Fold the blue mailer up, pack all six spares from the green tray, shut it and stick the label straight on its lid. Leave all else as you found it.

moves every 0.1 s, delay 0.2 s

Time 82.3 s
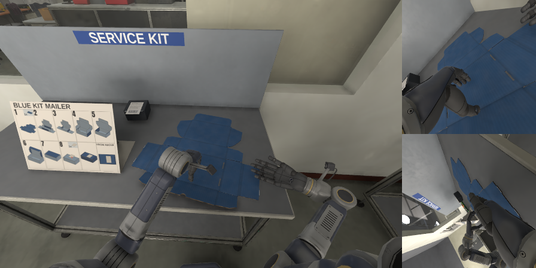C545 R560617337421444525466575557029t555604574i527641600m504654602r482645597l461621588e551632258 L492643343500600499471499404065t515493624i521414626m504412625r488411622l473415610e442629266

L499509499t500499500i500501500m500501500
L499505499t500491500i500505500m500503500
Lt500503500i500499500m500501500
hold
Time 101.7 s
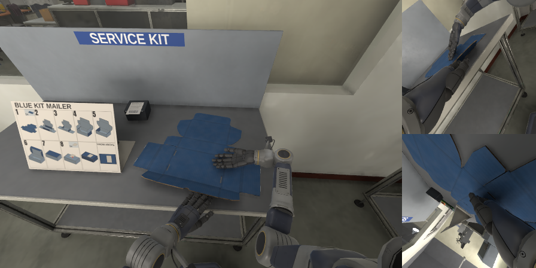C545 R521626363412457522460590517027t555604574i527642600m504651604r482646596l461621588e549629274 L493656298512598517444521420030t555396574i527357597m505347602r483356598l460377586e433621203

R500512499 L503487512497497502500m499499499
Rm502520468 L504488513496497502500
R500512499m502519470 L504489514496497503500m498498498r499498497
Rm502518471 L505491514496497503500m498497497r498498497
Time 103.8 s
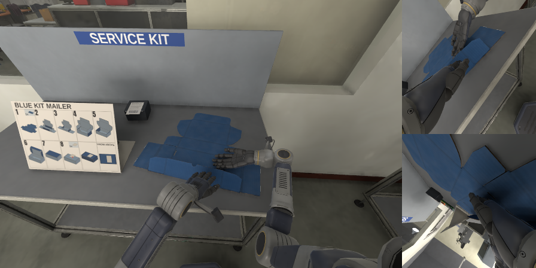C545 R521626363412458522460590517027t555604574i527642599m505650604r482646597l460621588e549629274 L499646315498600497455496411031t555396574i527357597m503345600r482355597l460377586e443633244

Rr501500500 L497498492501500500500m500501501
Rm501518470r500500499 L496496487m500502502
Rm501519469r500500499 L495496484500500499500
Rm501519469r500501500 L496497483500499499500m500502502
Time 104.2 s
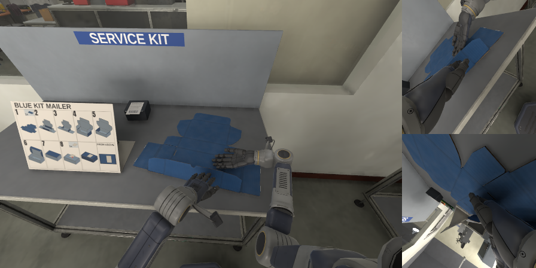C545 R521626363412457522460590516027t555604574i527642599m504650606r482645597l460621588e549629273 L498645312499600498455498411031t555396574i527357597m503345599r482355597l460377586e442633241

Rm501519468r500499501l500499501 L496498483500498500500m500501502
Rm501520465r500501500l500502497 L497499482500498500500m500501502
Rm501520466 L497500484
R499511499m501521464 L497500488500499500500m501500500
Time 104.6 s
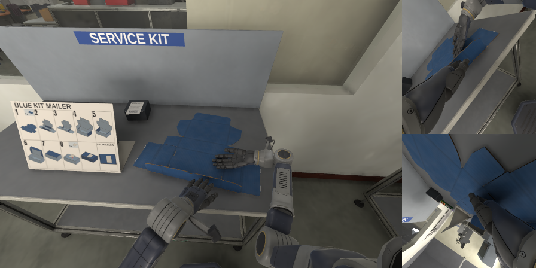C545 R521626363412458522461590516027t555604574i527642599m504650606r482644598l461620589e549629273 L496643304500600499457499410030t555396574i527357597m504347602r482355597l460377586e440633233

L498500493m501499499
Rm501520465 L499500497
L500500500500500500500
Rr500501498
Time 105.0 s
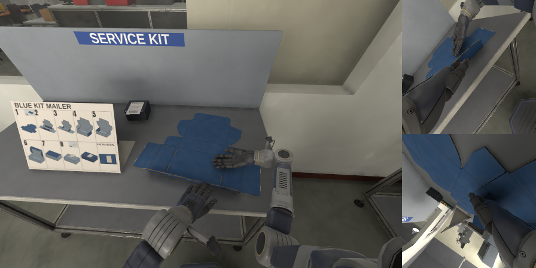C545 R521626363412457522460590517027t555604574i527642599m504650605r482645598l461621588e549629274 L495643299500600500458500409030t555396574i527357597m505347602r482355597l460377586e439632227

Rm501521466
Rr500502496
Rm501521467r500502497 Lm500500499
Rr500502497
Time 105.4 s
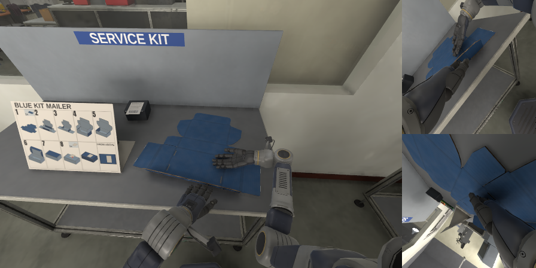C545 R521626363412458522460590517027t555604574i527642599m504650605r483643600l461621588e549629273 L495643299500600500458500409030t555396574i527357597m505346602r482355597l460377586e438631227

Lm500500499
L499501502
Rm501520468 Lm500500501
Rr500503497 L499501502
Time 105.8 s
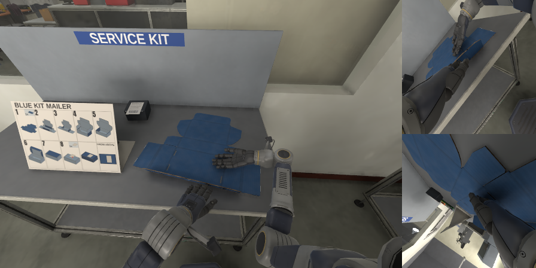C545 R521626363412457522460590517027t555604574i527642599m504650605r483643601l461621588e549629273 L495643299500600500458500409030t555396574i527357597m505347601r482355597l460377586e438631227

hold
Ri500503497r499503497
Rm501520466r499502497 Lm500500499
Rr499501498 L501501502
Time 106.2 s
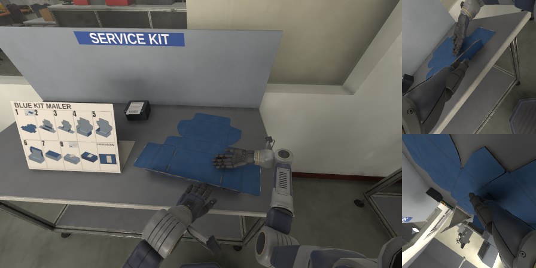C545 R521626363412458522461590517027t555604574i527642599m504650606r483645598l461621588e549629273 L495643300500600500458500409030t555396574i527357597m505346602r482355597l460377586e438631227

Rr500502497 L503502505m500500499
Ri500499500r500502498 L504502509499500500500
L504501512498500500500m500500501
Ri500499501 L504499514497500501500
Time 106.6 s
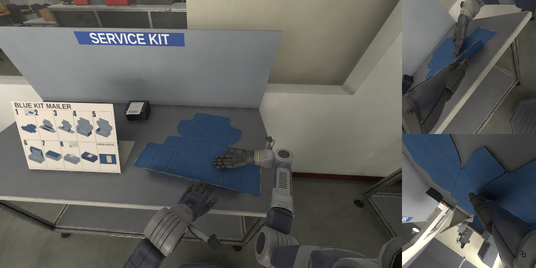C545 R521626363412457522460590517028t555604574i527645596m504650606r482644600l461621588e549629274 L496644301500600500458500409029t555396574i527357597m505348602r482355597l460377586e439632228

L505497515497500502500m500499499
Rl500499501 L505496516496500502500
Rr500501498l499502497 L504498516496500501500m499498498
L503501517496500501500m500497496
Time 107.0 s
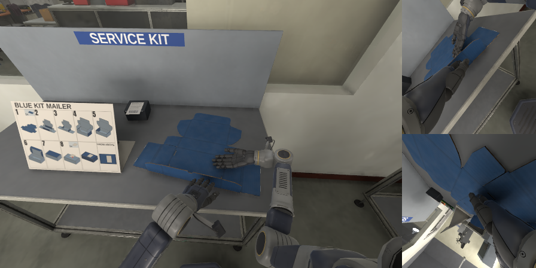C545 R521626363412457522460590517028t555604574i527643597m504650606r482645598l461621588e549629274 L498643306498600496458495409029t555396574i527357597m504349605r482355597l460377586e441633238

L503503517495500502500m500497496
Rm501520466r500500499 L503504516495500502500m500496495
L503506516495500502500
L503508515495500502500m499496495
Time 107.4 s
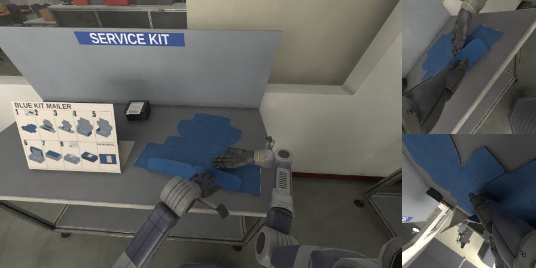C545 R521626363412457522460590517028t555604574i527643597m504650606r482645597l460620588e549629274 L500643313495599489458488410029t555396574i527357597m505349604r482355597l460377586e444633250

Rm501521465 L502509513495499502500m499495494
Rm500520464r500500501 L502513511495499502500
Rr500500501 L501515511494500503500m499493492
R501514503m497519466 L501515511493500503500m498492491
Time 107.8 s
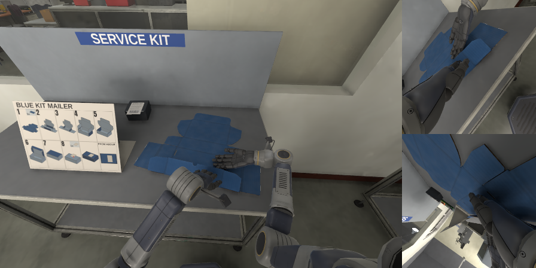C544 R521626363412458522461590517028t555604574i527643597m507651604r482645596l460621588e550629275 L501644318494599486458485410027t555396574i527357597m505351606r482355597l460377586e446632258

R501515503m496519466 Lm498491489
Rm496519467 Lm498489487
Rm495519466 Lm498488486
Rm495520465 Lm498487485
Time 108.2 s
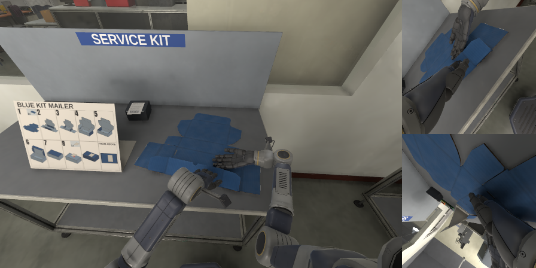C544 R521626364412457522461590518028t555604574i527643597m508651605r482645597l460621588e550629276 L502645319494599488458487410027t555396574i527357597m505352607r482355597l460377586e446632258

Rm494520465 Lm498487484
Rm494519466 Lm498488485
Lm498492489
Rm495521464
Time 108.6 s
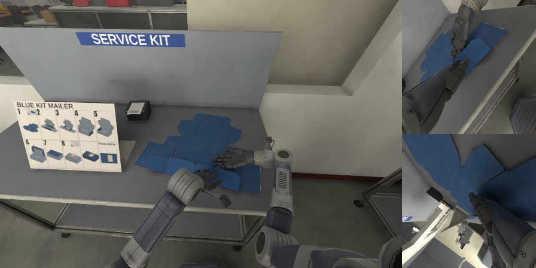C544 R521626364412457522461590518028t555604574i527643597m506650605r482645598l460621588e550629275 L501646319494599488458487410032t555396574i527357597m505343597r482355597l460377586e446632257

L499509505m498496494
Rm495521466 L498505501496499501500m498496494
Rm495519468 L496500495500499500500m498498496
L494496490501499499500m497499497
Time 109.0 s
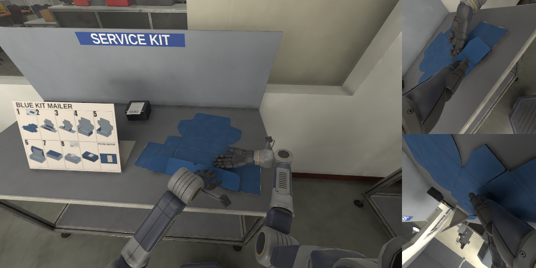C545 R521626364412457522461590518028t555604574i527643597m505651604r482645598l460621588e549629275 L501646318494599488458486410032t555396574i527357597m505342596r482355597l460377586e446632257

L493494485501500499500
R499511497m499521466 L492496481502500499500m497501501
Rl500499501 L493499480503500498500m498502504
Rm499520466l500502497 L494501481503499498500m499503505
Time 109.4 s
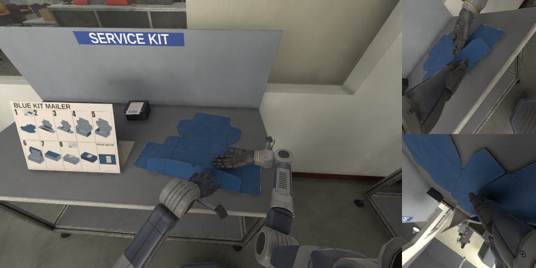C545 R521626363412457522460590517028t555604574i527643597m502650605r482644598l460621588e549629273 L499644312496600493458492410033t555396574i527357597m504340592r482355597l460377586e444633248

Rm499520467 L494501481502499499500m500503504
Rm499520465 L495500481502500499500m501501501
Rm499520466 L496500482m501503503
Rm500520465 L497501486501500500500m502503504
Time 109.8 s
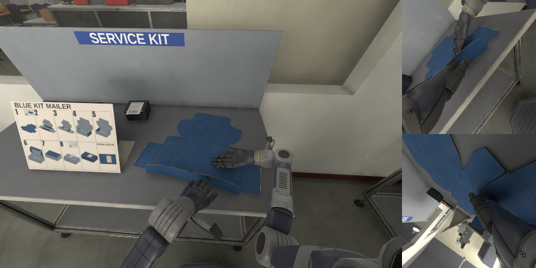C545 R521626363412457522460590517028t555604574i527643597m503650606r482645598l461620589e549629273 L496643303499600498459497409031t555396574i527357597m502344598r482355597l460377586e441633234

Rm500520466 L497501491
L498500496
Rm500521464
L500501500
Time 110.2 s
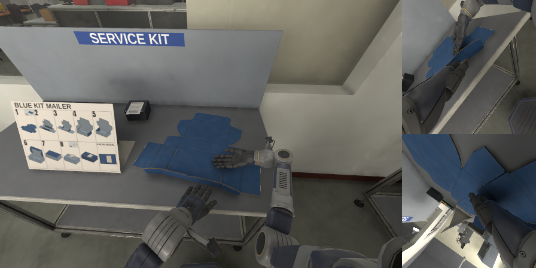C545 R521626363412457522460590517028t555604574i527643597m504650606r482645598l461621588e549629273 L495643298499600500459499409030t555396574i527357597m504346601r482355597l460377586e438631226

Rm500520466
Rm500521465
Rm500521464
L500500502
L502495505501499499500
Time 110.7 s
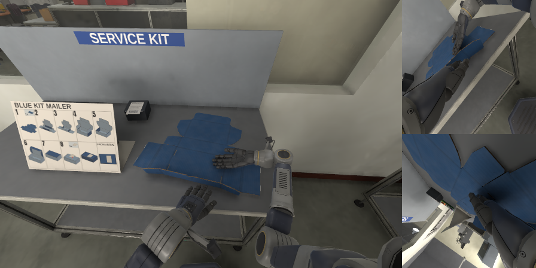C545 R521626363412457522460590517027t555604574i527643597m504649605r483644598l461621588e549629273 L495643298499600499458499409030t555396574i527357597m505347602r482355597l460377586e438631226

Rm499520466 L503490509503499498500
Rm499521464 L506485515505498498500
L508482519506496498500
Rm499520466 L510482522506496497500
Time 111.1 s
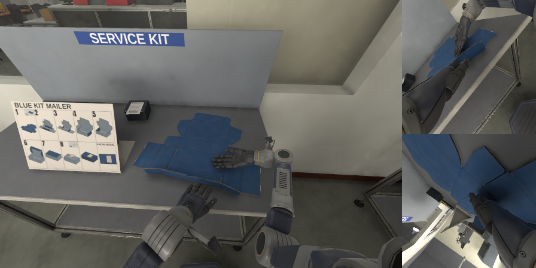C545 R521626363412457522460590517028t555604574i527643597m504650606r482645598l461621588e549629273 L496641300501600501459502409030t555396574i527357597m505347602r482355597l460377586e439632228

L512484523507496497500
Rm500520466 L513486524507496497500
Rm500520467r500501499 L513489525508495497500
Rm500520468 L513489526508495497500
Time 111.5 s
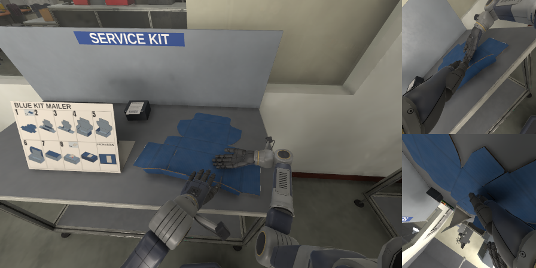C545 R521626363412457522460590517028t555604574i527643597m504650606r482644598l461621588e549629273 L500633309504599511465512407030t555396574i527357597m505347602r482355597l460377586e441633239

L513488525507496498500
Rm500521465r500501498 L510490520506497498500
Rm500521467 L506494514504498498500
Rm500521466r500502498 L503498507502499499500
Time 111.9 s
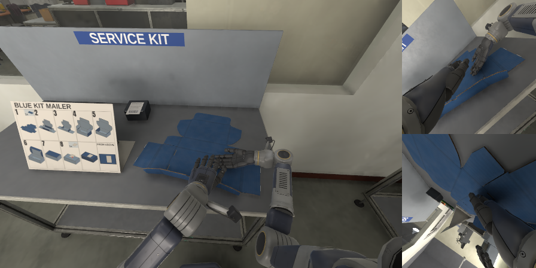C545 R521626363412457522460590517027t555604574i527643597m504649606r482644598l461621588e549629273 L506628321507597523472523407030t555396574i527357597m505347602r482355597l460377586e445633250

Rr500501499 L500500502501499500500
Rr500502498
Rl500499501
Rl499502497 L500500501
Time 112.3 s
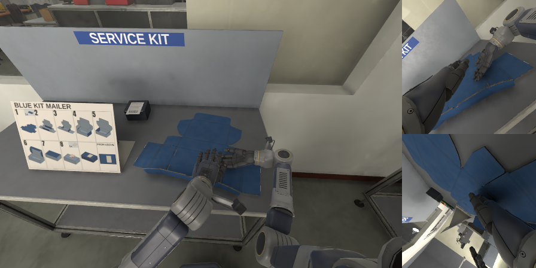C545 R521626363412457522460590517027t555604574i527643597m504650606r482644598l461621588e549629273 L508626324507596527475528407030t555396574i527357597m505347602r482355597l460377586e446633253

Rm500521466
Lt503501501i500501502m500500501
Lt519519512i498509510m500507507r500502503l501500500
Rm500521464 Lt521547530i496520518m499522517r502510510l502503503
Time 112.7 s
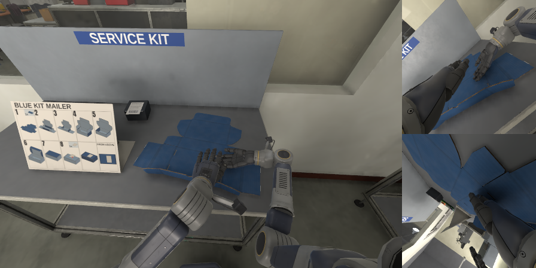C545 R521626363412457522460590517028t555604574i527643597m504650605r482645598l461620589e549629273 L508626325507596527475528407030t555396574i527357597m505347602r482355597l460377586e446633253

Rr500501498 Lt499575544i495528521m499537520r503522518l505507508
Rl500502497 Lt456589539i496526516m500535514r504526518l509513513
Rm500520465 Lt445571521i498519510m500522507r503519511l510515513
Rm500521464r500501499 Lt459542503m500511502r502517507l506510508
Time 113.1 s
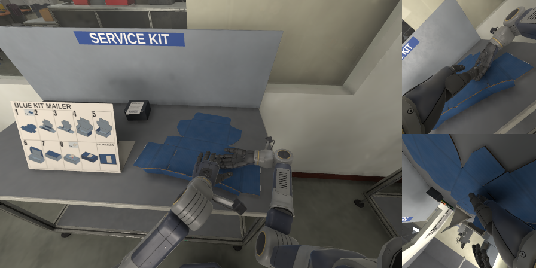C545 R521626363412457522460590517028t555604574i527643597m504650605r482645598l460621588e549629273 L508626325507596527475528407052t576439603i523376615m504369619r484366608l462380589e446633253

Rr500502498 Lt483519497m500505501
Rm501521465r500501499 Lt490506498l501502501
Rm501520466 L499503501t493497500i500501500r500507501l501504503
L500507502t496490502i500504501m500503500l501504502
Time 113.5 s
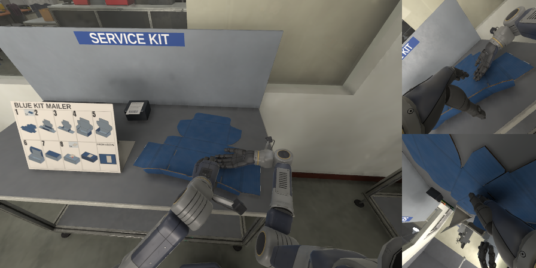C545 R521626363412457522460590517028t555604574i527643597m504650605r482645597l461620588e549629273 L508626325507596527475528407096t522510624i521396625m504393625r487391621l471394601e446633253

R500511499 L501512503t499493501i500502500m500504500r500503500l501502501
Rr500501500 L501517505t500494500i500507499m500511500r500509500l501506503
Rm500521467 L501519506t499490500m500512500r500512500
R500511498 L501519505t499489500i500506499m500512500r500512500
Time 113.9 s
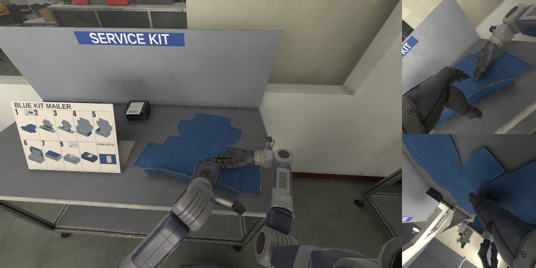C545 R521626363412457522460590517027t555604574i527643597m504649604r483645597l461620588e549628273 L509629325507596527475528407090t516504625i521403627m504396625r487397622l472399604e445633251

Rm501520469 L502518505t500489500i500509499m500512500r500512500l500506503
Rm501519470r499501498 L501519505t500489500i500511500m500512500r500512500l500513503
L500516504t500489500i500511500m500512500r500512500l500518502
Rr499501499 L501511503t500490500i500512500m500512500r500512500l500510501
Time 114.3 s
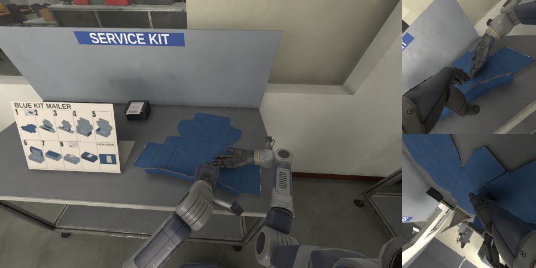C545 R521626363412457522460590517028t555604574i527643597m504650605r483645598l461620588e549629273 L509637327507596527475528407067t515492625i521411626m504411625r487412622l472405607e444633248

Rr500502498 L501507502t500491500i500512500m500512500r500507500l500511500
Rm500520468 Lt500498499i500503499m500502499r500504500l500506500
Lt501483496i500509498m500505498r500504500l500506500
Lt500499500i500501500m500501500r500503500
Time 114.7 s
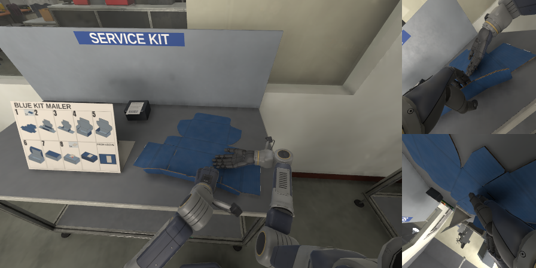C545 R521626363412457522460590517028t555604574i527643597m504650606r482644599l461620588e549629273 L510643329507596527475528407038t515480625i521427626m504427625r487427622l472422609e443633246

Rm500520467 Lt501488498i500508499m500505500
Rr501501498 Lt500505502i500499501m500501501l500501500
Lt501493499i500503500m500501500
Rr500503496 L500500500t499506501i500497501
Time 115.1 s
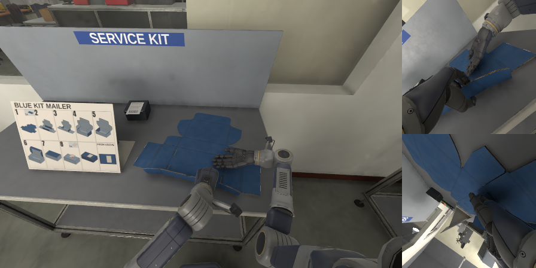C545 R521626363412457522460590517028t555604574i527643597m504650605r482645598l461621588e549629273 L510643329507596527475528407026t515472623i521432625m504430625r487430622l472428609e443633246

Rr499503496
hold
Rr500501499
Rm500520466r500502497 Lt500501500
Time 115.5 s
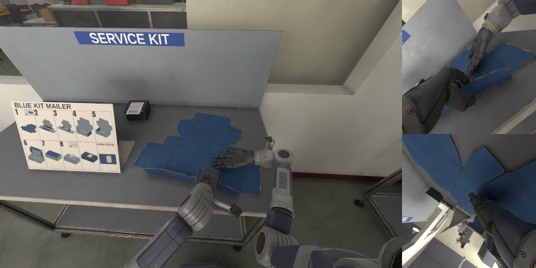C545 R521626363412457522460590517028t555604574i527643597m504650605r483645598l461621588e549629273 L510643329507596527475528407027t515473624i521432625m504431625r487430622l472428609e443633246

Lt500496500i500504500m500503500r500505500l500504500
Rm500521464 L500500501499500500500i500505500m500504500l500505500
Rm501520466r500502498 L500500502t500496500i500506500r500506500l500505500
Lt500496500i500506500m500504500r500506500l500506500
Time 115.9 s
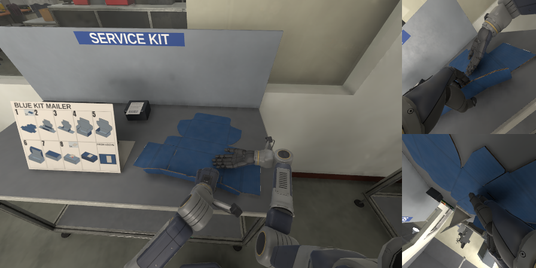C545 R521626363412457522460590517028t555604574i527643597m504650606r483644599l461621588e549629273 L510643328507596527475528407026t515473624i521433626m504433625r487433622l472430609e443633246

Li500506500m500504500r500506500l500506500
Rr500501499 Lt500497501i500506500m500504501r500506500l500506500
Rr500501498 Lt500497500i500506499m500504500r500506500l501506500
Rr499501498 Lt500495500i500506500m500505500r500506500l501506500
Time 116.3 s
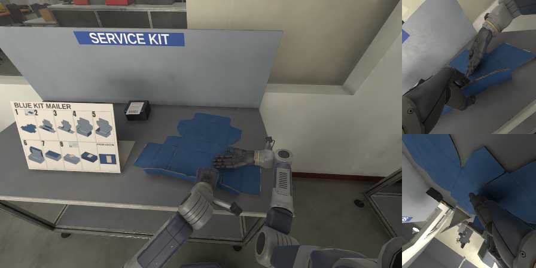C545 R521626363412457522460590517028t555604574i527643597m504650606r483644599l461621588e549629273 L510643329507596526475527407015t515469624i521440626m504438625r487440622l472438609e443633246

Rr499503496 Lt500494500i500505500m500505500r500506500l500506500
Rr499503496 Lt500495500i500505500m500505500l500505500
Rm500521465r500503496 Lt500495500m500505500
R499509499r500501498 Lt500499500i500501500m500505500
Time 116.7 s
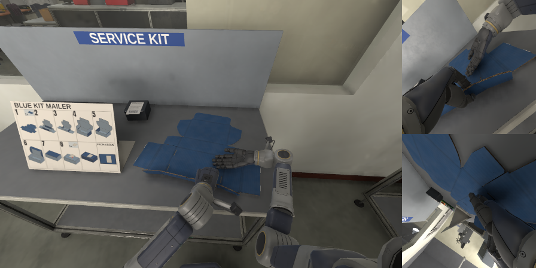C545 R521626363412457522460590517028t555604574i527643597m505650606r482644599l461621588e549629273 L510643329507596526475527407004t515464625i521447626m504444625r487447622l472445610e443633246

R501501498498500498500m500521464r500502497l500499501 Lt501485495i500508497m500502499r501503498l500503500
R505494497498500499500m500521464l499502497 Lt503472487i499516493m500505496r501505498
R514491494500501499500 Lt505462478i498522489m501508494r501506497
R522491490502502498500m499515470 Lt505463479i497521489l501503499
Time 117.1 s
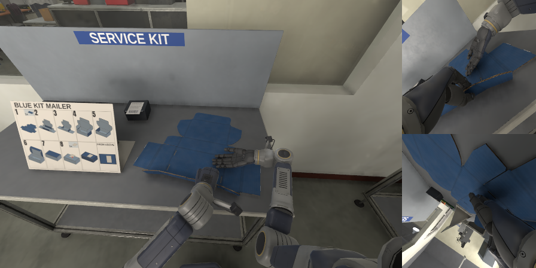C545 R521624362413457523459590516030t555604574i527643597m505655600r482643600l461620589e549628273 L510643329507596526475527407000t515462625i521448626m504447625r488448622l472449610e444633246

R527493487504503497500m499511476 Lt505463479i496522489m501508496
R530495486505504498500m499508482 Lm500508496
R532498484506504499500m499505487 L500500499l502503499
R533500482507504499500m500502495l500502497
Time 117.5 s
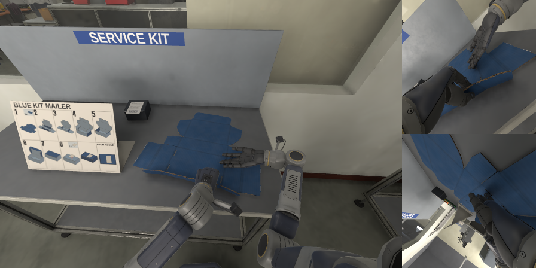C545 R530620358414455524460589522036t555604574i527643597m504666582r483643600l460621588e550629271 L510643328507596526475527407000t515461624i521449626m505448624r487448622l472450610e443633246

R533501482508504499500m500500501
R533501483508504500500m500498505
R533500483507505500500m500497506
R532499483507505500500m500493513
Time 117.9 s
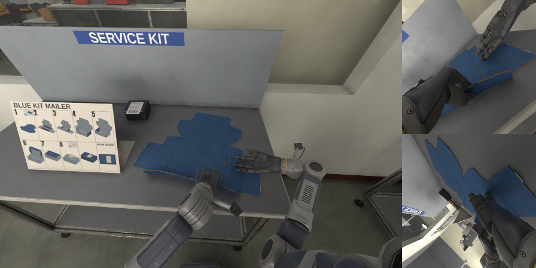C545 R545619351415453524462586534036t555604574i527643597m504667579r483643600l461620588e552630267 L510643328507596526474527407000t515461624i522449626m505448624r487449622l472450610e443633245

R532498483508504501500m500491514
R531499484508504501500m500492512
R528499485507504501500m500494509
R525499487506504501500m500496506
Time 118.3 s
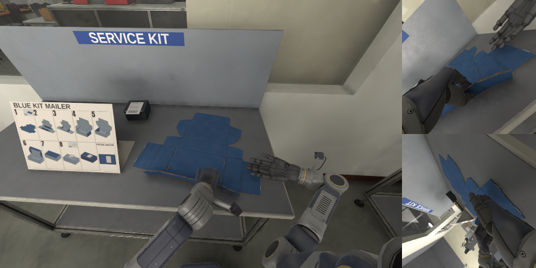C545 R559619344418449525463581546032t555604574i527643597m504659595r483643600l461620588e554631265 L510643328507596526474527407000t515461624i522449626m505448624r487449622l472450610e443633245

R520499490505503501500
R514499492504502500500e508500498 Lm500507497l502503499
R507500495
hold
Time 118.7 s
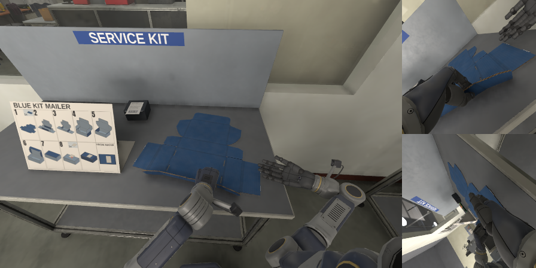C545 R570619339420446525465577554030t555604574i527643597m504654602r483643600l461620588e556630266 L510643328507596526474527407000t515461624i522449626m505448624r488449622l472450610e443633245

hold
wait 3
R498499499
hold
hold
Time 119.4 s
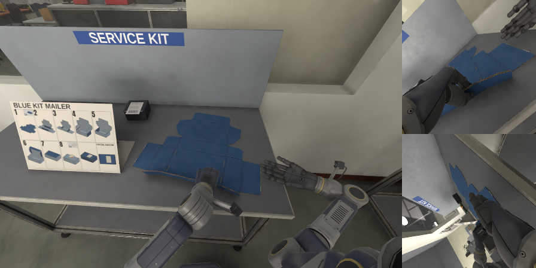C545 R571619338420446525466576555029t555604574i527643597m504654602r483643600l461620588e557630265 L510643328507596526474527407000t515461624i522449626m504448624r488449621l472450610e443633245

hold
L498498496500500500500
L497496492
L496495487500502500500i497523488l503503498
L495496482500503500500
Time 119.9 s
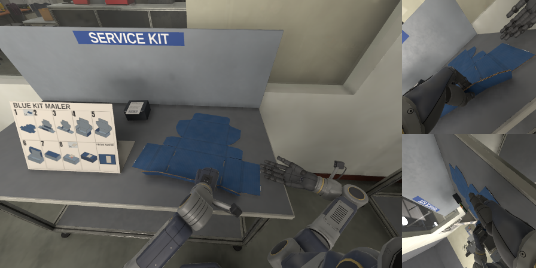C545 R570619338420446525466576555029t555604574i527643597m504654602r483643600l461620588e557630265 L509642327507596526474527407000t516460624i522449626m504448624r488449621l473451610e443633245

L494497481500503500500
L494498481500503500500i497524488m500506497r501503499l501500500
L493500482500504500500
L494500482500504500500
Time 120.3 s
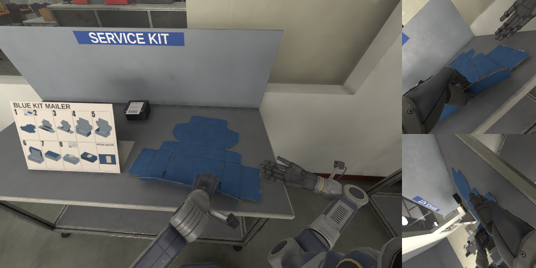C545 R570619338420446525466576555029t555604574i527643597m504654602r483643600l461620588e557630265 L508641320508596525470527408000t516460624i521448626m504449624r488450621l474452608e441633239

L494500481500504500500t504464480i497525487l499500500
L494500480500504500500
L493500480500504500500
L494499481500504500500
